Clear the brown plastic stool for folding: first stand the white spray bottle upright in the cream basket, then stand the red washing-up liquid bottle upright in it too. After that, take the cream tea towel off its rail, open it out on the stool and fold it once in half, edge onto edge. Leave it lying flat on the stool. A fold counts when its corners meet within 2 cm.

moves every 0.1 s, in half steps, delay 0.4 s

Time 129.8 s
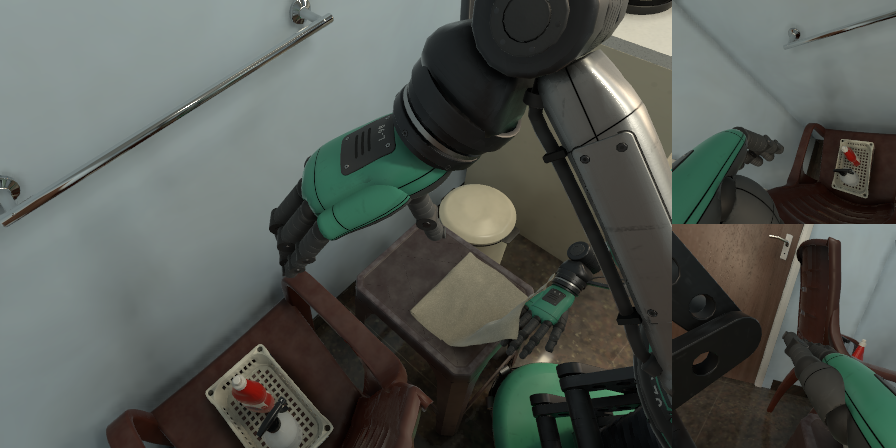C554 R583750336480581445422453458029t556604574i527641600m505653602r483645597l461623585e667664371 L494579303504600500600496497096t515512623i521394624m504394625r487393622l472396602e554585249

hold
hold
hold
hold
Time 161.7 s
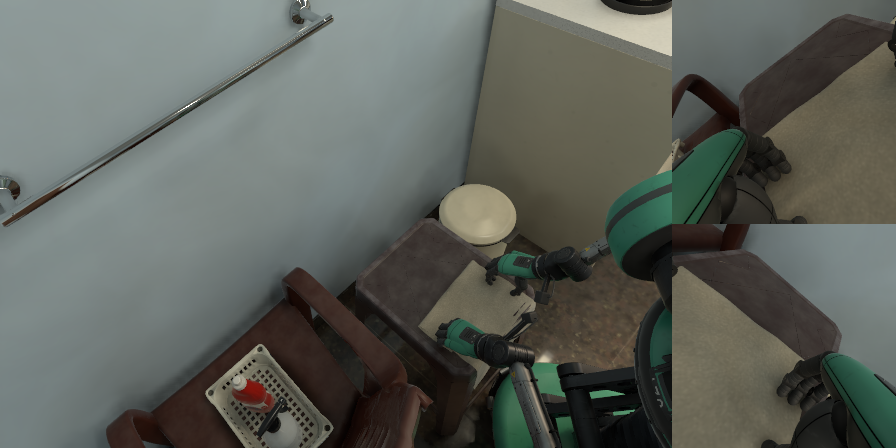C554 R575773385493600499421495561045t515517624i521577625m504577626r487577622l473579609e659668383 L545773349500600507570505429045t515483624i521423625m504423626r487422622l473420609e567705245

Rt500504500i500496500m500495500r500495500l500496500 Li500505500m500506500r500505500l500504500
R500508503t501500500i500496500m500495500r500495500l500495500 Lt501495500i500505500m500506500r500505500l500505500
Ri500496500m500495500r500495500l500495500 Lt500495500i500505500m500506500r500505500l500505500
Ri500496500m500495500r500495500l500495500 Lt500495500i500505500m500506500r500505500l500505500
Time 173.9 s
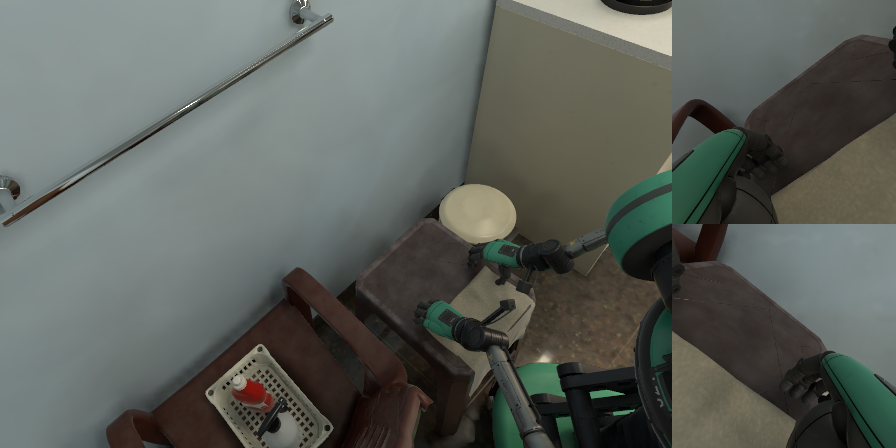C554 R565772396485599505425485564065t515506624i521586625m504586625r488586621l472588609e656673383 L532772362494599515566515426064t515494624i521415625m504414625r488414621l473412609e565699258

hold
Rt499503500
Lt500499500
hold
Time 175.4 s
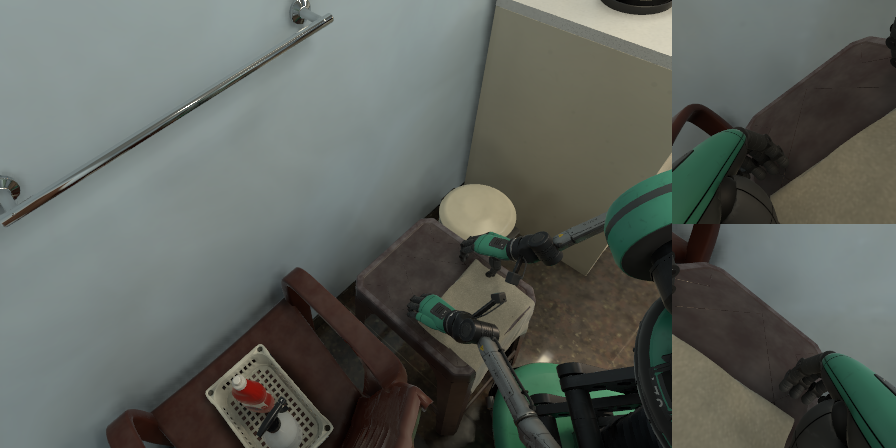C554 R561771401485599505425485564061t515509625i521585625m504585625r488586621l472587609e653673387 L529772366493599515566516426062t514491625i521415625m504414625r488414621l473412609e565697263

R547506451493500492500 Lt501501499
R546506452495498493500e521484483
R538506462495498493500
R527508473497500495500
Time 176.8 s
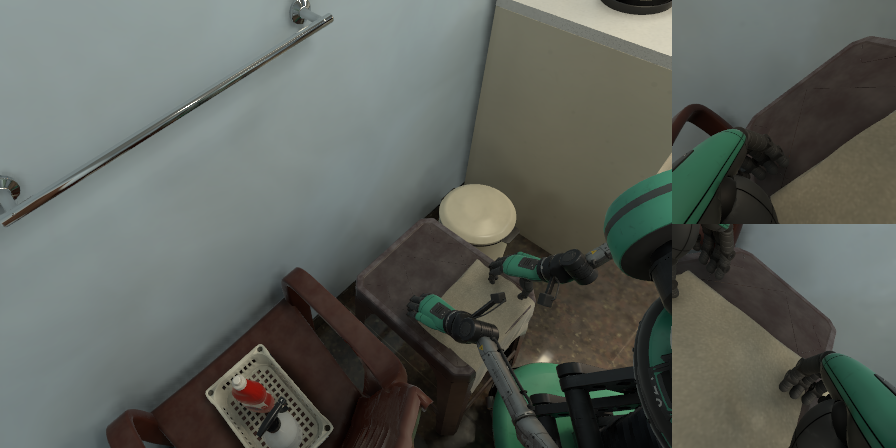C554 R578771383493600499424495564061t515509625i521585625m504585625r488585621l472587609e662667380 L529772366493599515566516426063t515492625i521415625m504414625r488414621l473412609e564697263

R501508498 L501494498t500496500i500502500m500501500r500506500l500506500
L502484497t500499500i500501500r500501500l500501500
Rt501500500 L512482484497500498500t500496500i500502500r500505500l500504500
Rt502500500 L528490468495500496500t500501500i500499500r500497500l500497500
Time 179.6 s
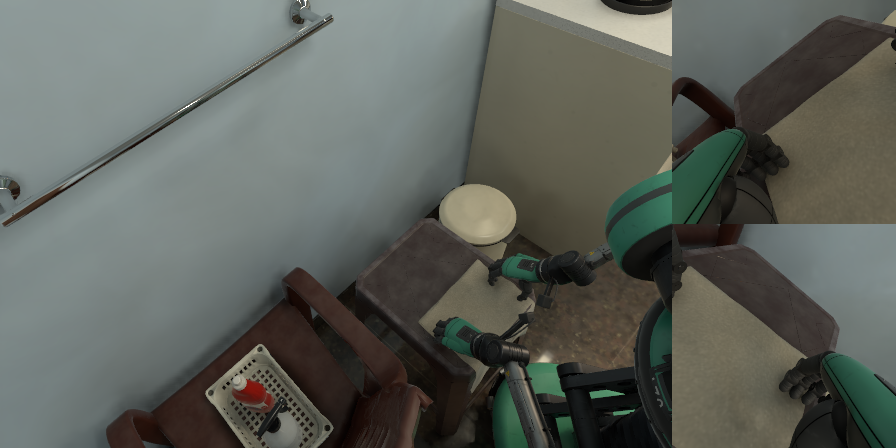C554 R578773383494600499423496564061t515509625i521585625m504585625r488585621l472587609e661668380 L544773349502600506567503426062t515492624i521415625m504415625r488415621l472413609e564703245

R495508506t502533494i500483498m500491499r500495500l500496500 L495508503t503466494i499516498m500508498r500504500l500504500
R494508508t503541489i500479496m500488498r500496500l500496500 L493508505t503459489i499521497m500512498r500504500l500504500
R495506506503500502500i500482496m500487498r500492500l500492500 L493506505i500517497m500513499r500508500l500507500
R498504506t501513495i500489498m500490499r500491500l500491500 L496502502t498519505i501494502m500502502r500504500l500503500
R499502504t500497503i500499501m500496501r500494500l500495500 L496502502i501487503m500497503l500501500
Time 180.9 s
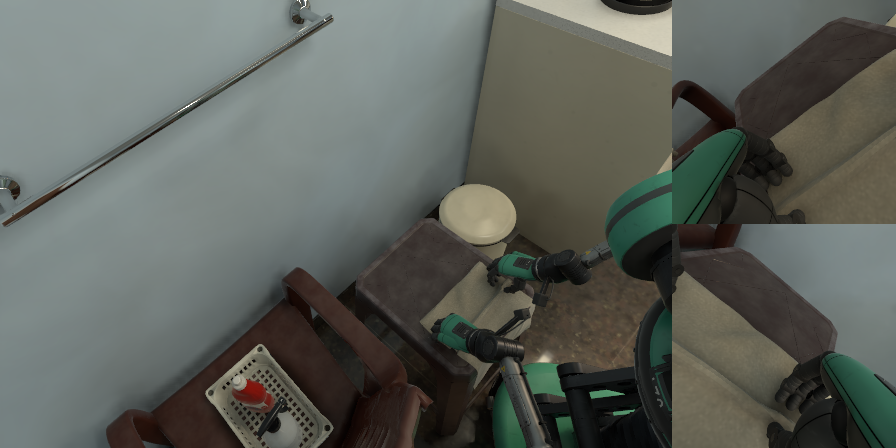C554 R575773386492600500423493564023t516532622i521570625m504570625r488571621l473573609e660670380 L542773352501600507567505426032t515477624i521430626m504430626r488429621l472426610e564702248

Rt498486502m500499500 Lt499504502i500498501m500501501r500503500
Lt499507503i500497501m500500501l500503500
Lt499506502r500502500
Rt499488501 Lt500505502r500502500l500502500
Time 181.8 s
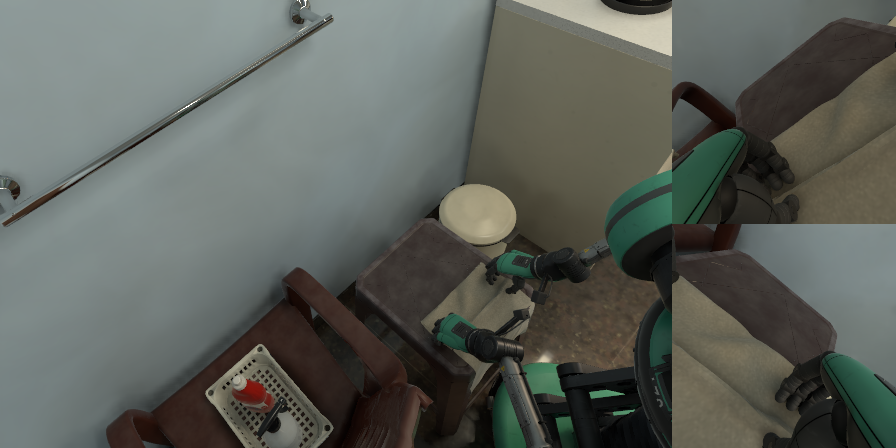C554 R574773386491600500423494564032t515523624i521570625m504570626r488570621l472572609e660669381 L541774352500600507567505426012t516463622i521437624m504435624r488439621l472436610e565702249

R499480502500500497500t499501500e496482517 Lt499506502
R496486505495500491500t501511498i500496499m501497499r500496500l500496500e478480541
R495496506490500487500t502525496i500489498m501494498r500493500l500493500e464476558
R493500505487500484500t501500499i500501500m500501500r500501500l500501500e457476560 Lt500504501i500501500
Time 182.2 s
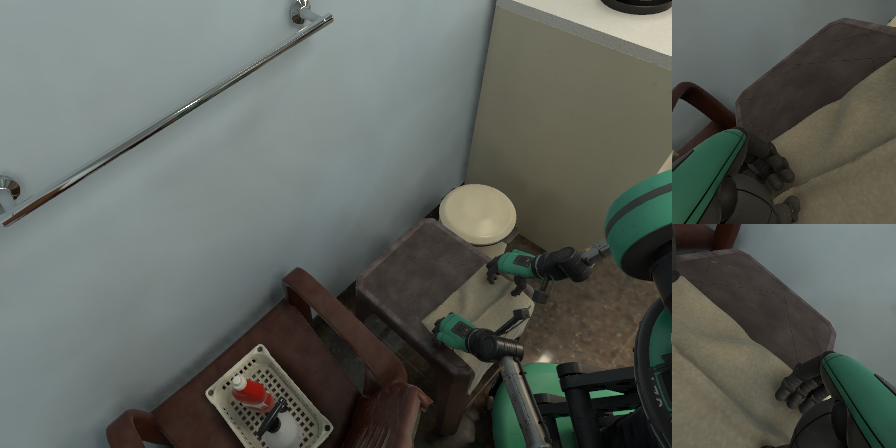C554 R575772386492600500424494564047t515510625i521572626m504573626r488573621l472575609e660668381 L541774352500600507567505426014t516464623i521435625m504435625r488440621l472437610e565703249

R493500505487500484500t500498501e455476556
R496506505490500487500t499495501e467490535 L500506497495500493500
R498512503m500501500 L498502499487500487500l500501500
R499514502t500502500 L497500500481500482500
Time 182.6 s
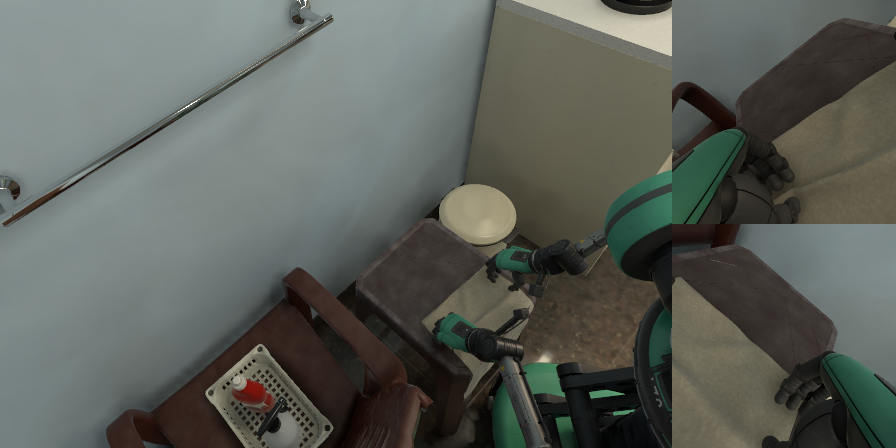C554 R574770387499600494424504564027t516526623i521566624m504569624r488568621l472571609e655663391 L541773352500600507567505426015t516465623i521435625m504436625r488440621l473438609e564703249

R500514500 L496500502479500481500
L497500500486500486500t500503500i500498500m500497500r500497501l499497500
R500504500 L501500498t500507501i500494501m500494501r500491501l500491500
L502500497t500510500i500492500m500492500r500490500l500491500
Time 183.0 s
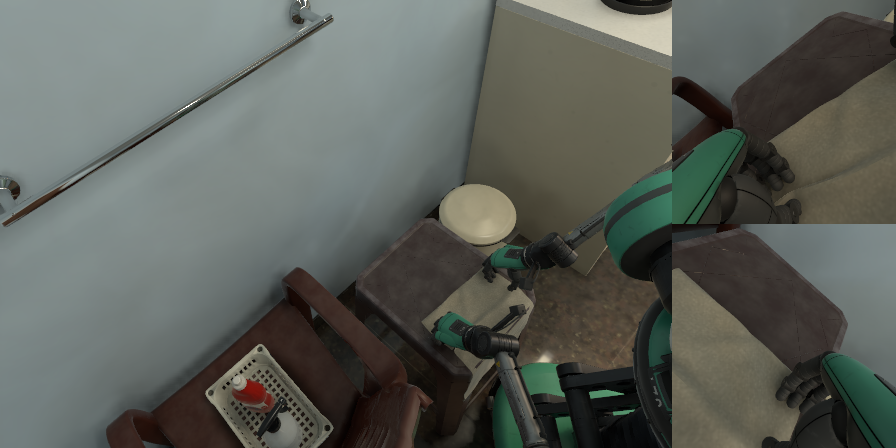C554 R574771387505599489424511564037t515520624i521572625m504573625r488573621l472575609e650662396 L541773352506600502567498426017t515468624i521436625m504436625r488440621l473438609e563702250

Rm500502501 L502500497i500492500m500492501r500490500l501490500
R503502500498500499500 L502502497502500501500i500493500m500493501l500493500
R502502501i500501501 Lt500502500i500495500r500497500
R496502505 L499502502m500496501
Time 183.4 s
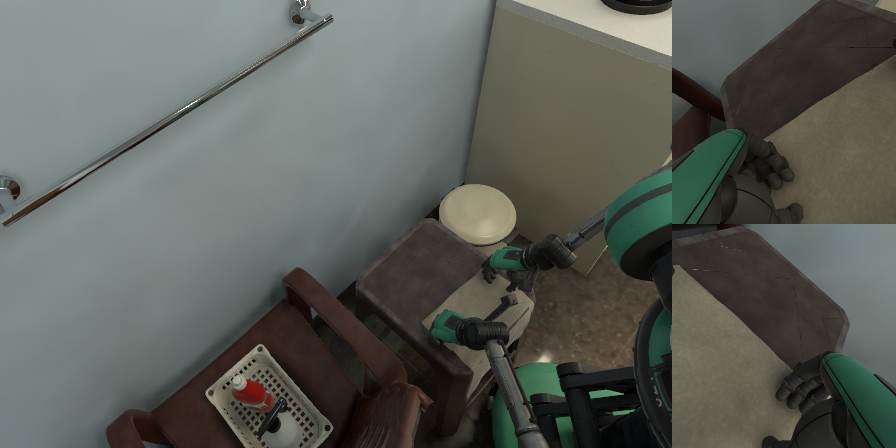C554 R574773387505599489424511564036t515521625i521572625m504572625r488573621l472575609e650664395 L541773352513599493566486426025t515473624i521433625m504433625r488434622l472433610e562699255

R493504509i500501500m500502501 L493502505m500496501
R489504514i500502500 L490502510
R486502514 L488502511
R486502514m500504502e482500513 L488502511
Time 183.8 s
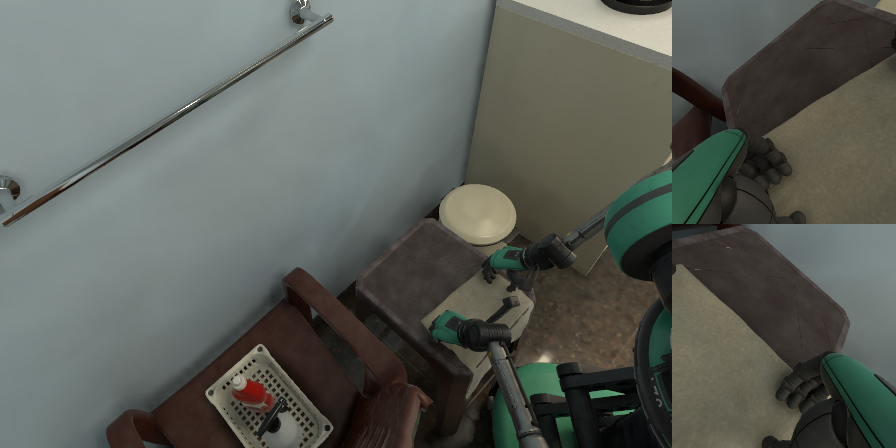C554 R574772388505599489424511564036t515521625i521572626m504572625r488573621l472575609e650664396 L541773352512599494566487426038t515479624i521426625m504428625r488427622l473425610e562699254

R489502514i500503500e486498512 L490502510
R494504508e488500508 Li500500501m499497502
R498504503m500504502
Rm500505502 Li500501501
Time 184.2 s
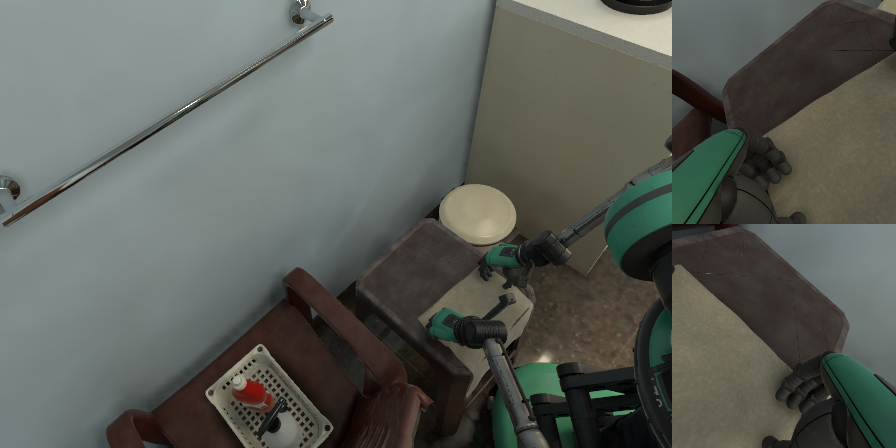C554 R571772390505599489424511564036t515521625i521572625m504572625r488573621l472575609e648664397 L540773354512599494566487426038t515480624i521426625m504427625r488427622l472425610e562699256

L500504500
Ri500500501 Li500501500m500497501
R500504503m500506502
R494504508
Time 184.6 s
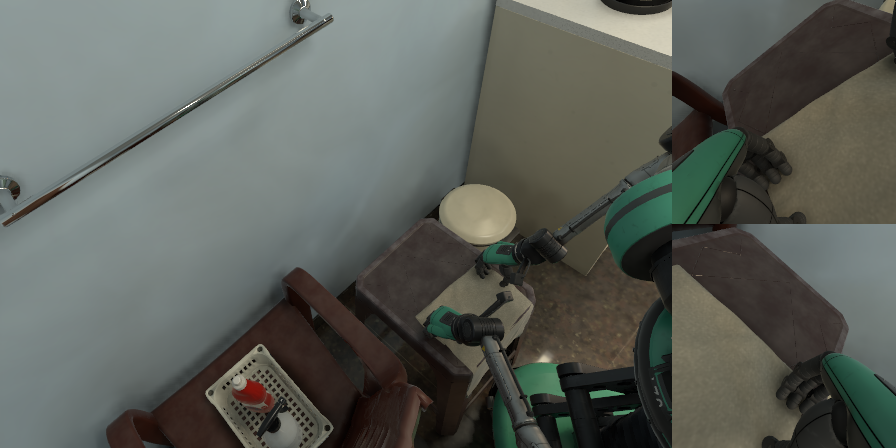C554 R570772391505599489424511564037t515521625i521574625m504571625r488573621l472575609e646663399 L539772355512599494566488426038t515480624i521426626m504427625r488427622l472425610e562698258

R489504514
R486504517 L500504500500500500500i500501499
R488502516i500501500m500506502
R491496511
R499488502500500500500i500501499m499506501 Li500499500
R513486487503502502500i500500499 Lm501497501
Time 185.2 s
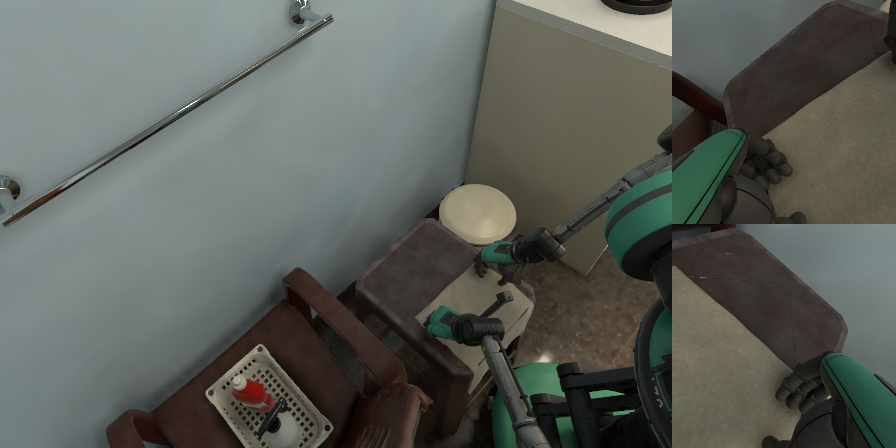C554 R569772393505599489424511564037t515521625i521573626m504572625r488573621l472575609e644663400 L539772355512599494566488426038t515480624i521427626m504427625r488427622l472425610e562698258

R525490472507504508500m500498499
R536498462510504510500m500495499
R541502456510504513500e567522426
R541504456512506514500m500497499e563522417 Lm500497501
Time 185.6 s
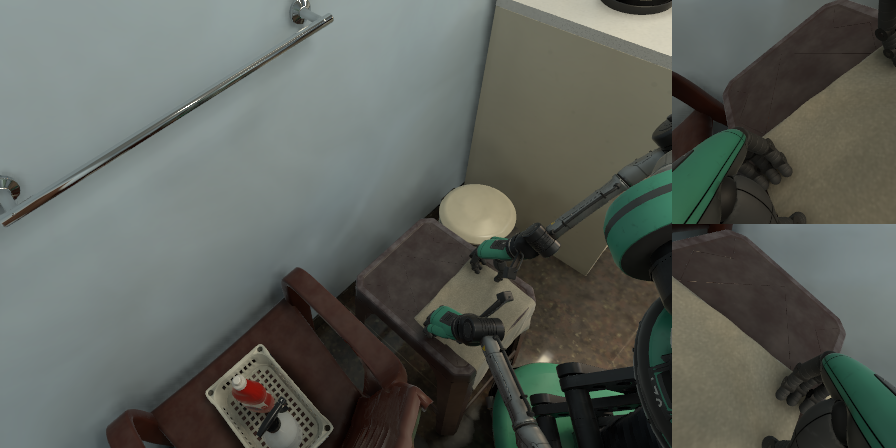C554 R568771394505599489424511564040t515521625i521573625m504578627r488573621l472575609e645662400 L538773355512599495566488426037t515480624i521428625m504427625r488427622l472425610e562698258

R538506459510506513500e557518415
R524512473507502508500
R513516487
R502518497 Lm499497501
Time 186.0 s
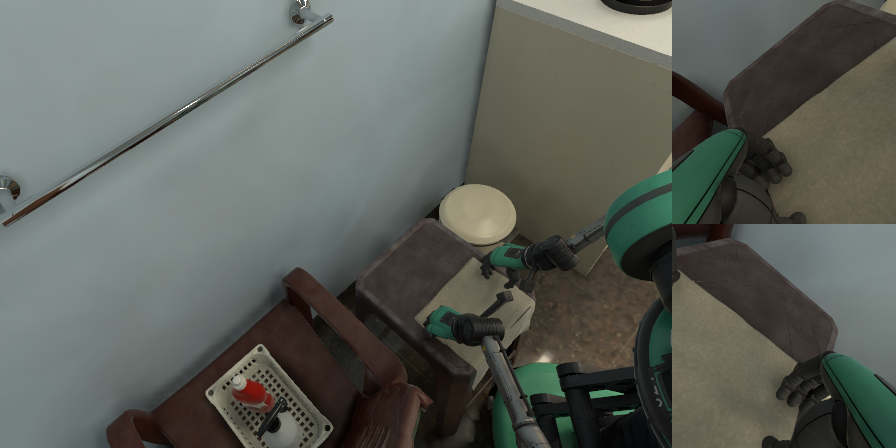C554 R575770386497600496426500567038t515521625i521573625m504574626r488573621l472575609e658666385 L539773355512599495566488426038t515480624i521427625m505427625r488427622l472425610e562698258

R500514500 L501502498
R502512501500502500500 L500492497
L502484494502500501500
L517488482510502510500m500500501e496514451
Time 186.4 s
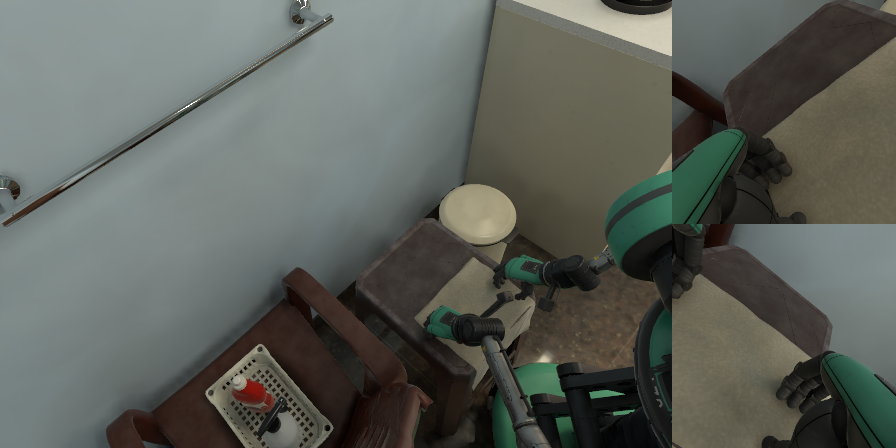C554 R579773382492600501427494568038t515521625i521573625m504573625r488573621l472575609e663669377 L539773355512599495566488426038t515480624i521427625m504427625r488427622l472425610e562698258

L533498468519504518500m500502499
R500510503t502500500 L533510468518506517500m500503499
L522516479513504510500
L511520493506502505500
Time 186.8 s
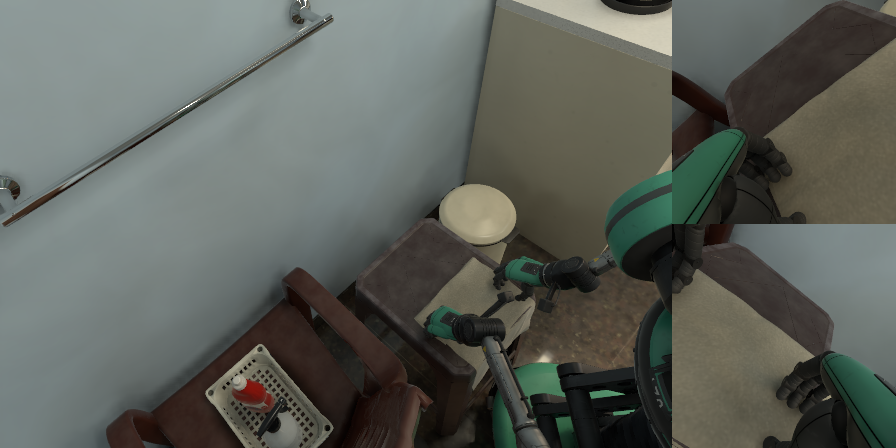C554 R579773381493600500427495568037t514521624i521573625m504573625r488573621l472575609e663669377 L539771354512599495566489426039t515480624i521427625m504424626r488427622l472425610e561698257

Rt502500501 L504518498
L502510501
Rt502500501
Rt503500501
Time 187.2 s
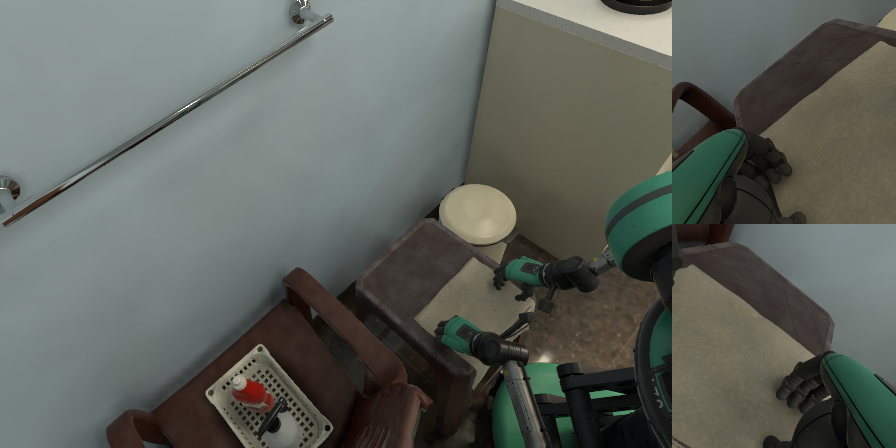C554 R579773381493600500427495568037t514521624i521573625m504573625r488573621l472575609e662669377 L544772349502600506565504424038t515480624i521427625m504427625r488427622l472425610e563703244

hold
Rt502502500i500498500m500498500r500498500l501497500 Lt501498501i500502500m500503500r500503500l500502500
Rt501505500i500496500m500495500r500495500l501495500 Lt501496500i500504500m500505500r500505500l500504500
Rl500495500 Lm500505500r500505500
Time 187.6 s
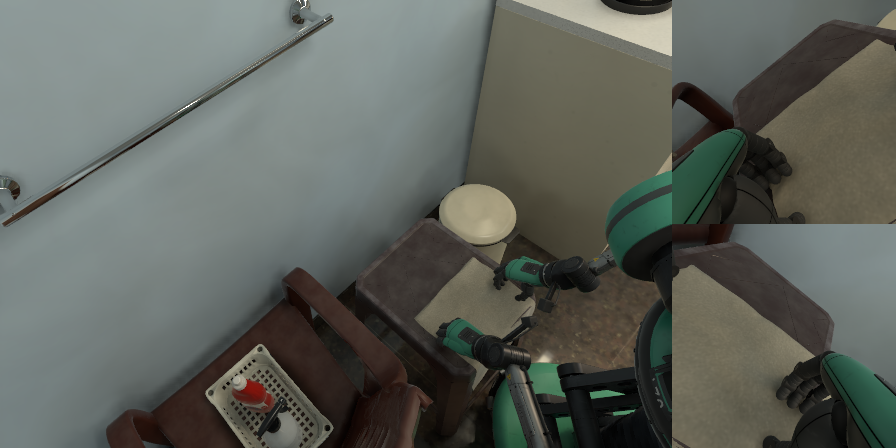C554 R579773381493600500427495568037t514521624i521573625m504573625r488573621l472575609e662669377 L545773349501600507564505424038t514479624i521427625m504427625r488427622l472425610e564703244

Ri500496500m500495500r500495500l500495500 L498510499t501495500i500504500m500505500r500505500l500504500
Rt500504500i500496500m500495500r500495500l500495500 L498510499i500504500m500505500r500505500l500505500
Rm500495500l500495500 Li500504500m500505500r500505500l500505500
Rt500504500i500496500m500495500r500495500l500495500 Lt501496500i500504500m500505500r500506500l500505500
Rt501504500i500496500m500495500r500495500l500495500 Lt501495500i500504500m500505500r500506500l500506500
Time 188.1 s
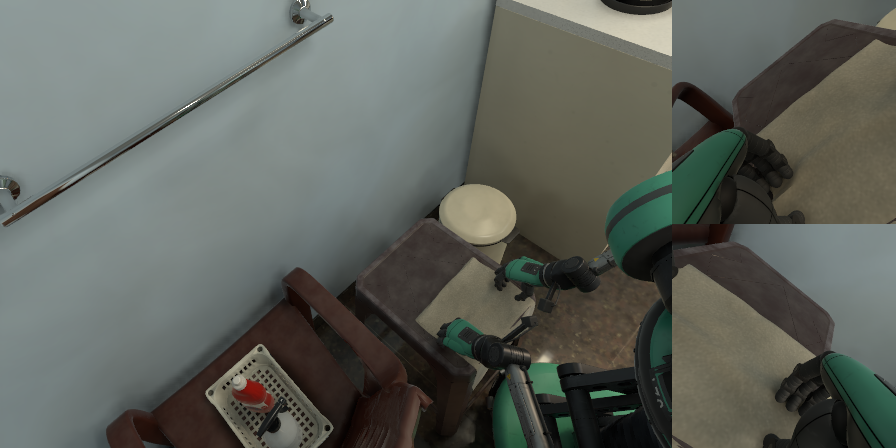C554 R579773381493600500427495568031t515523624i521570625m504568625r488569621l472570609e662669377 L545773349501600507564505424031t514478624i521431625m504432625r488432622l472428610e564703244

Rt501504500m500495500l500495500 Li500504500m500505500r500506500l500506500
Rt501505500i500496500m500495500r500495500l500495500 Lt500495500i500504500m500505500r500506500l500506500
Ri500496500m500495500r500495500l500495500 Lt500495500i500504500m500505500r500506500l500506500
Rt500504500i500496500m500495500r500495500l500495500 Lt500495500i500504500m500505500r500506500l500506500
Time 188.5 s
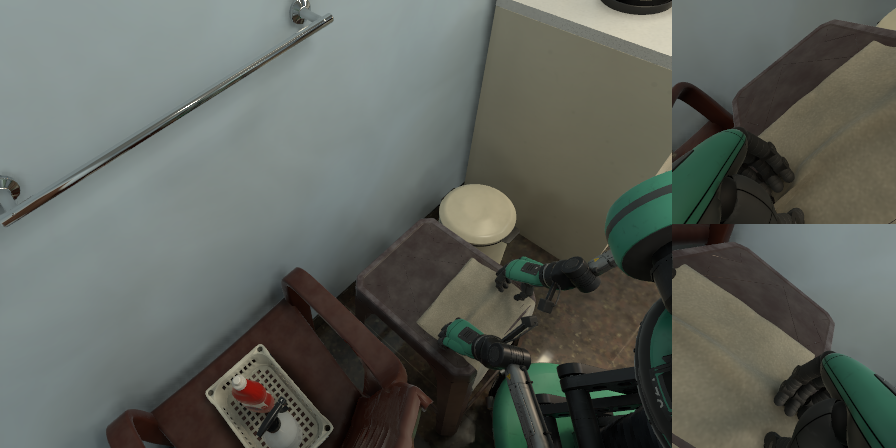C554 R579773381493600500427495568024t514525624i521565625m504562625r488563621l472564609e662669377 L545773349501600507564505424023t515475624i521436625m504438625r488438622l472434610e564703244

Rt500504500i500496500m500495500r500495500l500495500 Lt500495500i500504500m500505500r500506500l500506500
Rt500504500i500496500m500495500r500495500l500494500 Lt500495500i500505500m500505500r500506500l501506499
Rt500504500i500496500m500495500r500495500l500494500 Lt500495500i500505500m500505500l501506499
Rt500504500i500496500m500495500r500495500l501495500 Lt500496500i500505500m500504500
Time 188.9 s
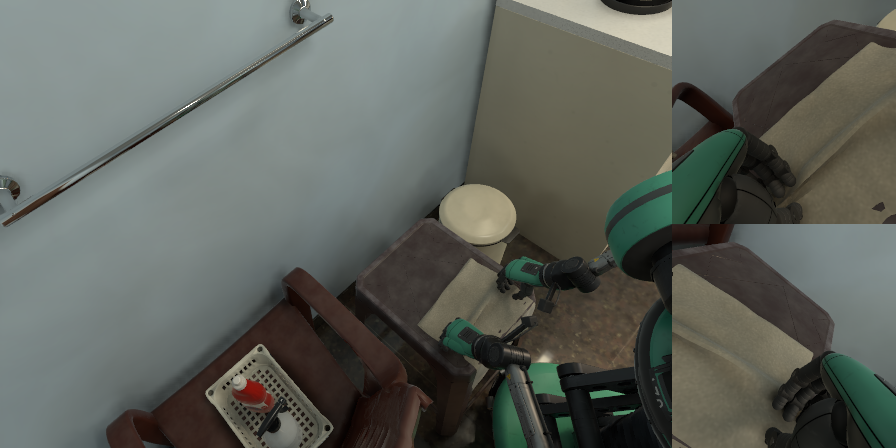C554 R579773381493600500427495568013t515529624i521560625m504555625r488556622l472557609e663669377 L545773349501600508564505424011t515469624i521441625m504445625r488447622l472443610e564703244

Rt500504500i500496500m500496500r500495500 Lt500495500i500505500m500504500
Rt500504500i500495500 Lt500494500i500505500
Rt500504501i500495500 Lt500495500i500506499m500500501
Rt500504500i500495499 Lt501483494i499509496m501505498
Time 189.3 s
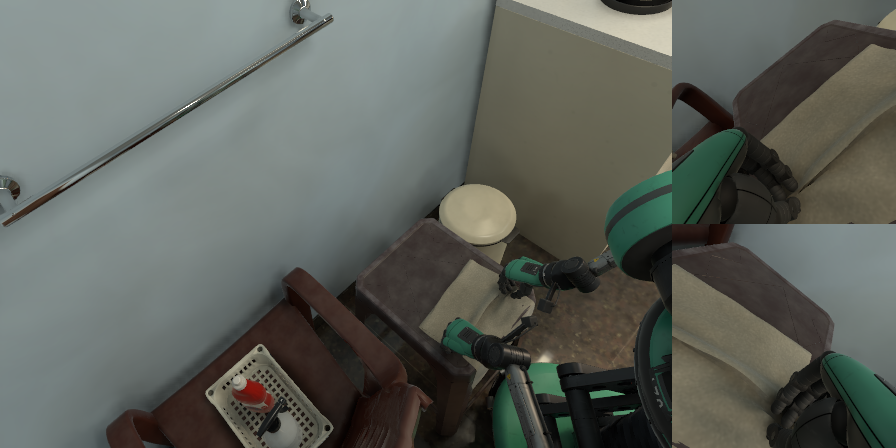C554 R579773381492600500427494568003t515534624i521555625m504549625r488550622l472550610e663670376 L544773349501600508564505424000t515464624i521447625m504451625r488453622l473450609e564703244

Rt500506498m500498499 Lt503468486i498517493m501509496
R500510503t502522491i499488495m501494497 Lt505458477i497523488m502513493
Rt504534483i498481491m501490495 Lt505460478
Rt505538480i497478489m502490494
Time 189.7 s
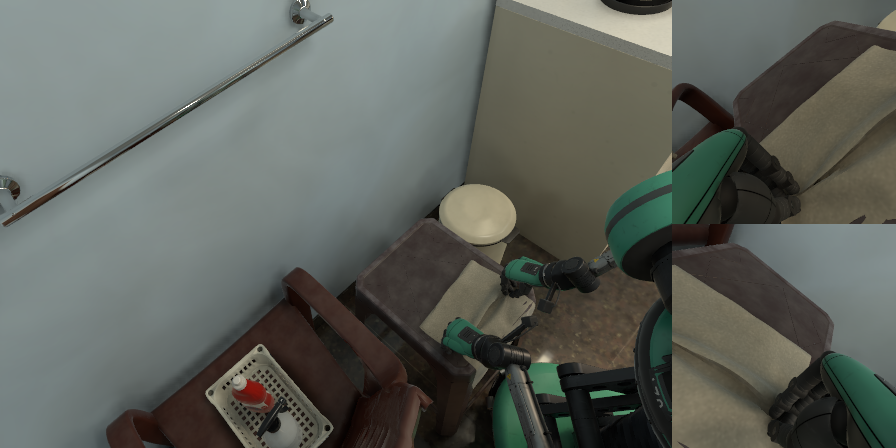C554 R579773381492600500427494568000t515536625i521551626m504547625r488547622l473549609e663670376 L544773349501600508564506424000t515463626i521449626m503451626r488453622l473451609e564703244

Ri497479489 Lt505461478
hold
R502508501502500501500i497478489 L499510494500500500500
hold
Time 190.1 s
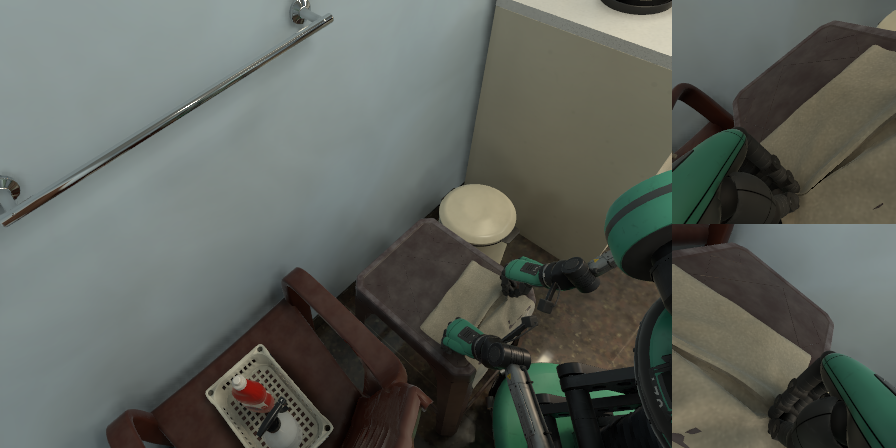C554 R579773381492600501427494568000t516538624i521550625m506546625r488547622l473549609e663670376 L545773349501600508564506424000t515460624i522449626m503453625r488453622l473451609e564703244

R500508503502500501500 L501510496502500501500
R500508503503500502500
L500510497503500502500
R502508501506500505500 L501510496503500505500
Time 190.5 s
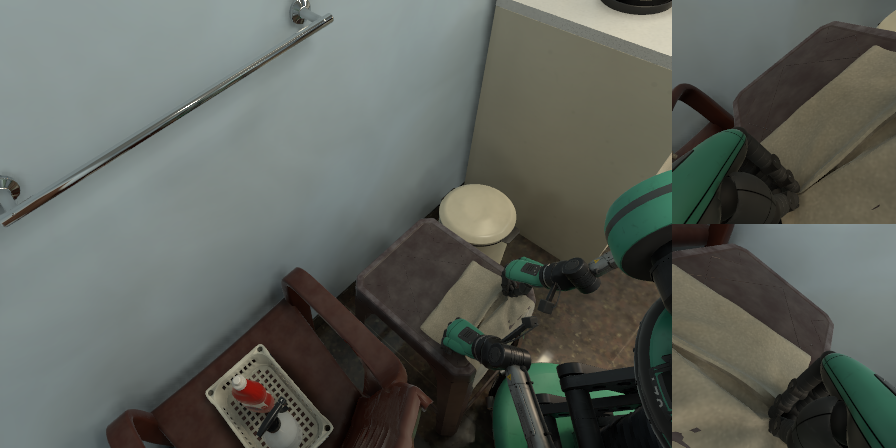C554 R579773381491600501427493568000t516539624i521550626m503545624r488547622l473549609e663670376 L545773349500600508564506423000t515460624i522449626m503453625r488453622l473451609e564703244

R502508501507500508500 L501510496505500507500
R503508502508502509500 L499510494508500506500
R503508502508502509500 L499510494509498507500
R500508503508500506500
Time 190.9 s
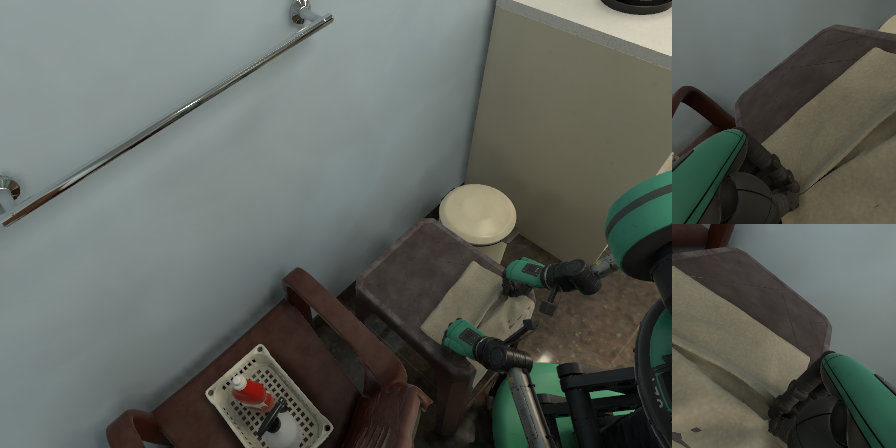C554 R579773381490599503427491568000t516539624i521550625m503545624r488547622l473549609e664670374 L545773349498599511564509424000t515459624i522449626m503453625r488453622l473451609e565704243

R500508503503500502500
L497510498500500500500
hold
hold
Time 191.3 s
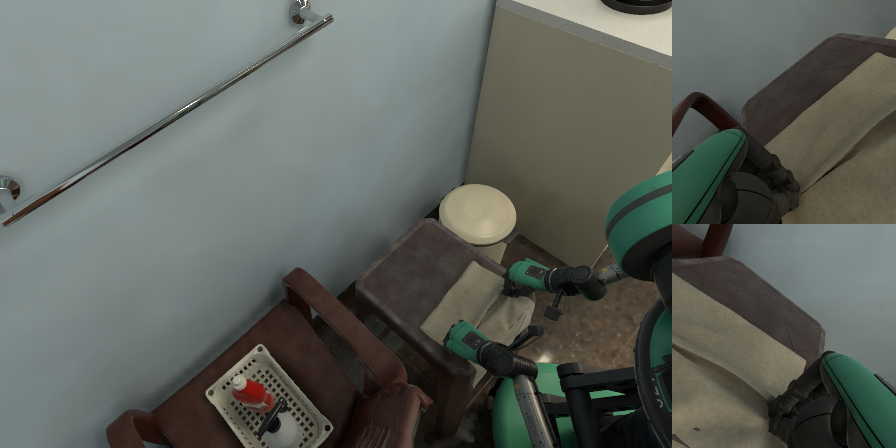C554 R579773381484598508428482567000t516540624i521550626m503545624r488547622l473549609e666672366 L545773349493598517563517425000t515459624i522449626m503453625r488453622l473451609e567705240

R499502504
R499492504
R496482505e501488511
R496474505e502482517
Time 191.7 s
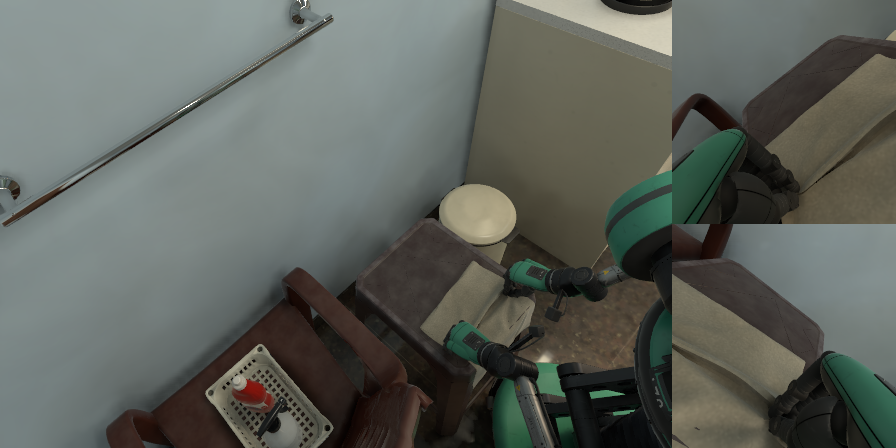C554 R579773381483598509428482567000t516540624i521550626m503545624r488547622l473549609e666672365 L545773349493598517563518425000t515459624i522449626m503453625r488453622l473451609e567706240

R496476505
R498480503
R499488502
hold
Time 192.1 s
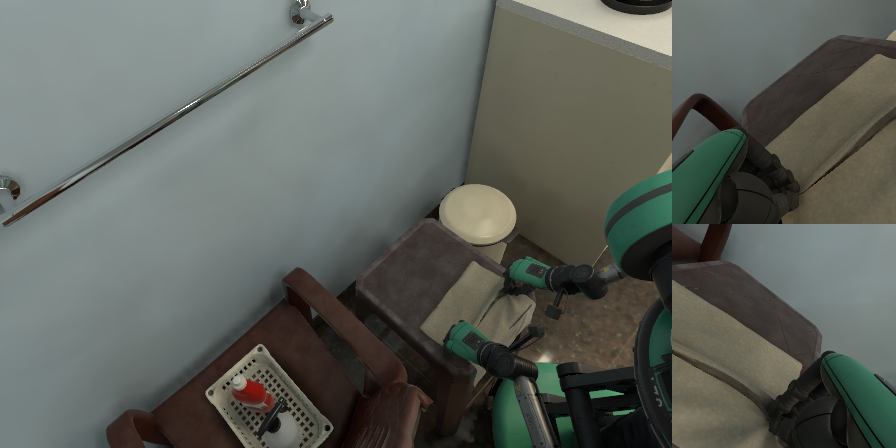C554 R578771382483598509428482567000t516540624i522550626m503545624r488547622l473549609e667671366 L545773349493598517563518425000t515459624i522449626m503453625r488453622l473451609e567706240

hold
hold
hold
hold
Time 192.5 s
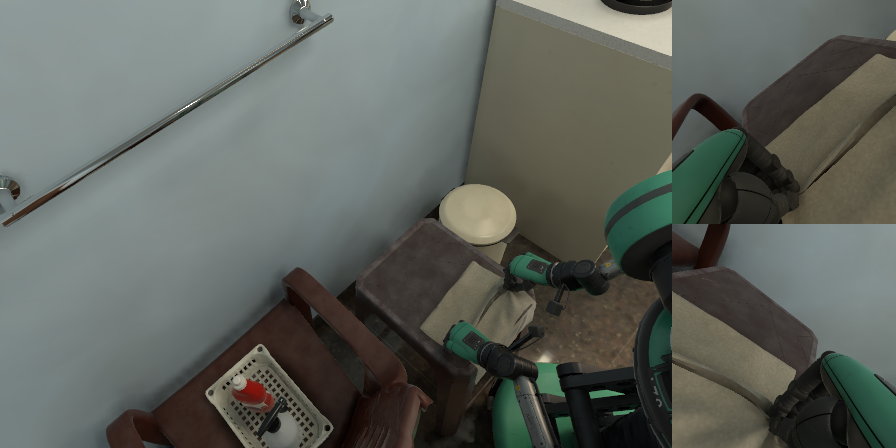C554 R578767382483598509428482567000t516540624i522550626m503545624r488547622l473549609e667668368 L545773349493598517563518425000t515459624i522449626m503453625r488453622l473451609e567706240

R499502502
hold
R499500502
hold
hold
L500510497
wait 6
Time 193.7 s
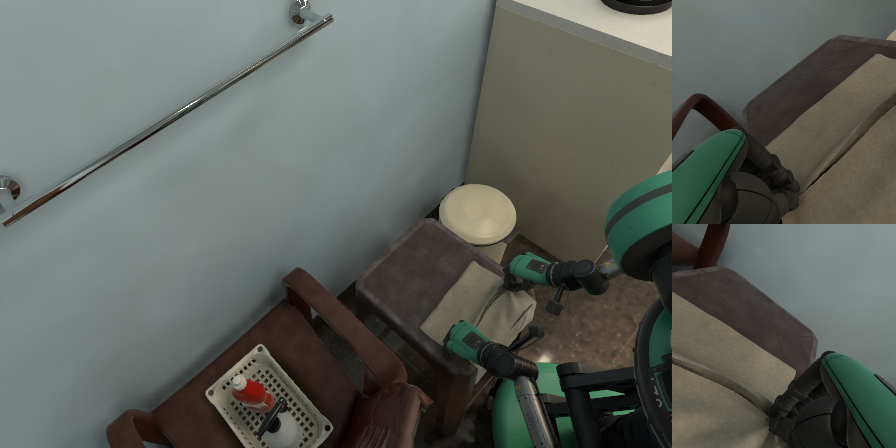C554 R578767382483598509428482567000t516540624i522550626m503545624r488547622l473549609e667668368 L545773349493598517563518425000t515459624i522449626m503453625r488453622l473451609e567706240

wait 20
L497506498
R499498502 L497500498
R498496503 L496492499
R498492506 L496482499
R497490508 L495474503e486490499
R494486508500500497500 L492472507
R490482513497500495500 L488470511
R488478516497500495500 L487470513
R486476514495500496500 L483466515
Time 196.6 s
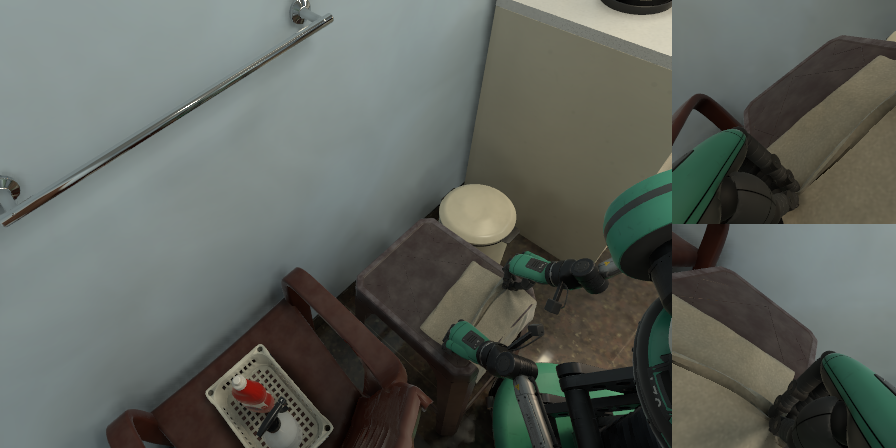C554 R578767383483598509428482567000t516540624i522550626m503545624r488547622l473549609e667668368 L544771349493598517564517425000t515459624i522449626m503453625r488453622l473451609e567706239

R487478513495500496500 L484468513
R488482511495500496500 L488476511
R493488509498500496500 L492484507
L496492505
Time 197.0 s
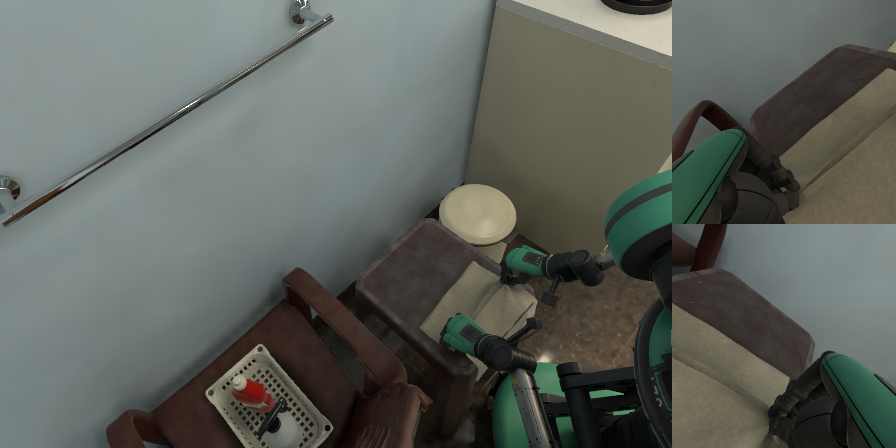C554 R575762386486599507428485568000t516540624i522550626m503545624r488547622l473549609e665664375 L542765351493598517564517425000t515459624i522449626m503453625r488453622l473451609e563703241

L499496502
hold
R500498500
hold
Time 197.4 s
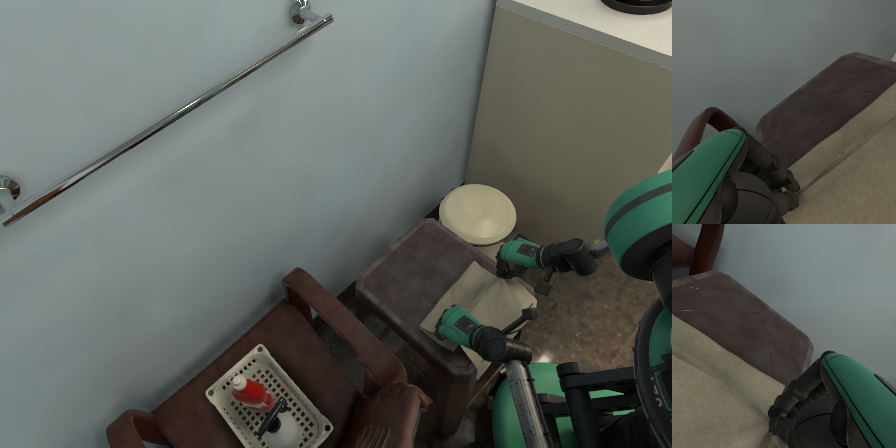C554 R573759388488599504428489568000t516540624i522550626m503545624r488547622l473549609e664662380 L539760353493598517564517425000t515459624i522449626m503453625r488453622l473451609e562702242

hold
hold
hold
hold
